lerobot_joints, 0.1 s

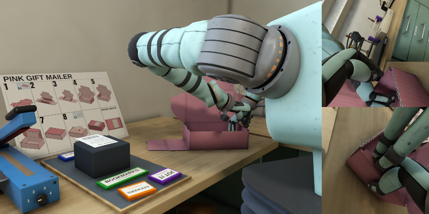R joints 121 41 -141 99 -23 13 113, 510 -119 830, 5 -22 -97, 23 95 -20, 6, tips 12 31 103, 15 50 104, 3 50 104. L joints 99 38 -101 100 -29 -1 97, 470 -105 888, 30 -41 -86, 17 91 -37, 0, tips 11 -43 102, 18 -36 103, 7 -45 106. Torso joints 206. Base. Camera -318 511 1118, 92 -34 -17, -34 -94 1
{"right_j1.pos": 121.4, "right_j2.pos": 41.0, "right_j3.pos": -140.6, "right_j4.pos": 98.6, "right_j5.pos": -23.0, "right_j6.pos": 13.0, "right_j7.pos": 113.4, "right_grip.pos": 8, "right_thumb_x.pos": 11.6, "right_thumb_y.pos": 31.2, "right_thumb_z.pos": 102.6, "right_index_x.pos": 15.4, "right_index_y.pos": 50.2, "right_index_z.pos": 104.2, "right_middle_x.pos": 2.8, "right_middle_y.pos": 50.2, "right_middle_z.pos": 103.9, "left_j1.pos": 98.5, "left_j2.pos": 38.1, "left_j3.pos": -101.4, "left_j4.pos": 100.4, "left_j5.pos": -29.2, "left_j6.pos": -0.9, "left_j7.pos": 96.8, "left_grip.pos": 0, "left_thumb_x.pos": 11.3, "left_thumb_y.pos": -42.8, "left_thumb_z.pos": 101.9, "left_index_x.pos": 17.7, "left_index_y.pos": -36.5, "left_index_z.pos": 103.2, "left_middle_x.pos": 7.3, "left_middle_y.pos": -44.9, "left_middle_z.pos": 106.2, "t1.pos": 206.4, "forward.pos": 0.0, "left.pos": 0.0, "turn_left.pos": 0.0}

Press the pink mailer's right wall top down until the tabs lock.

{"right_j1.pos": 120.9, "right_j2.pos": 40.8, "right_j3.pos": -140.5, "right_j4.pos": 98.1, "right_j5.pos": -23.1, "right_j6.pos": 13.1, "right_j7.pos": 113.2, "right_grip.pos": 1, "right_thumb_x.pos": 14.7, "right_thumb_y.pos": 55.2, "right_thumb_z.pos": 90.6, "right_index_x.pos": 16.2, "right_index_y.pos": 32.4, "right_index_z.pos": 96.5, "right_middle_x.pos": 3.4, "right_middle_y.pos": 42.5, "right_middle_z.pos": 100.2, "left_j1.pos": 97.3, "left_j2.pos": 37.6, "left_j3.pos": -101.1, "left_j4.pos": 99.5, "left_j5.pos": -29.6, "left_j6.pos": -0.8, "left_j7.pos": 96.2, "left_grip.pos": 0, "left_thumb_x.pos": 16.2, "left_thumb_y.pos": -64.9, "left_thumb_z.pos": 88.6, "left_index_x.pos": 14.9, "left_index_y.pos": -21.5, "left_index_z.pos": 93.8, "left_middle_x.pos": 3.8, "left_middle_y.pos": -33.3, "left_middle_z.pos": 99.6, "t1.pos": 206.1, "forward.pos": -0.1, "left.pos": -0.1, "turn_left.pos": 0.0}
